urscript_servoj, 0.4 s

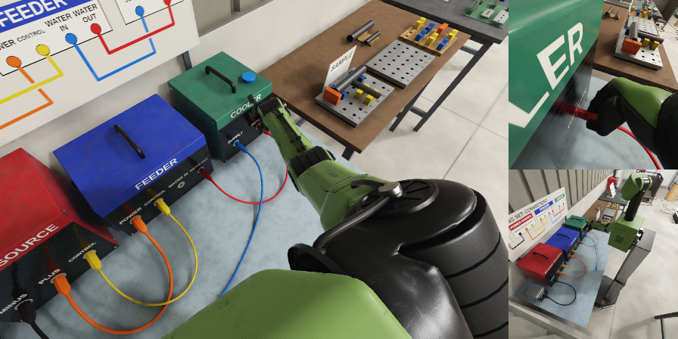R joints 33 21 43 -53 79, 622 -418 74, 30 28 -91, 20 -95 -22, 12, tips 13 33 124, 22 60 124, 8 59 125, -10 43 55. Torso joints 909. Base. Head -33 58. Camera 108 -39 800, 44 -29 -85, -55 -84 0
servoj([0.5797, 0.3683, 0.7564, -0.9330, 1.3820])
rq_move(224)
set_thumb([0.013, 0.033, 0.124])
set_index([0.022, 0.060, 0.124])
set_middle([0.008, 0.059, 0.125])
set_ring([-0.010, 0.043, 0.055])
set_torso([0.909])
set_base([0.000, 0.000, 0.0000])
set_head([-0.5765, 1.0129])

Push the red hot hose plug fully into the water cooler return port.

servoj([0.5575, 0.3722, 0.7978, -0.9576, 1.3861])
rq_move(255)
set_thumb([0.019, 0.059, 0.112])
set_index([0.021, 0.047, 0.120])
set_middle([0.005, 0.045, 0.118])
set_ring([-0.010, 0.043, 0.056])
set_base([0.000, 0.000, -0.0006])
